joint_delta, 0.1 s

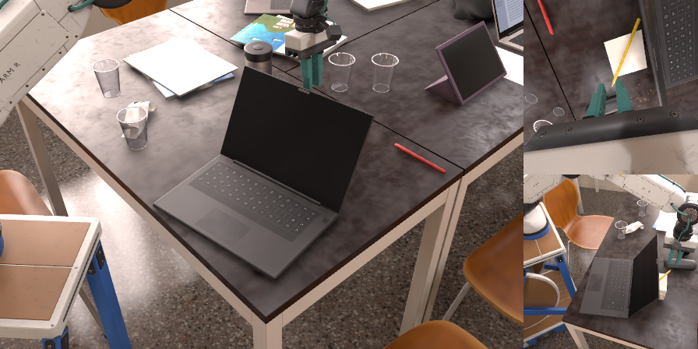R joints 51 51 60 -8 70 -95, 701 -647 917, -11 -7 -99, -73 68 4, 18. Camera -386 -624 1560, 76 7 -64, 7 -100 -2

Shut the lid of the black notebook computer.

R520476533552480412500
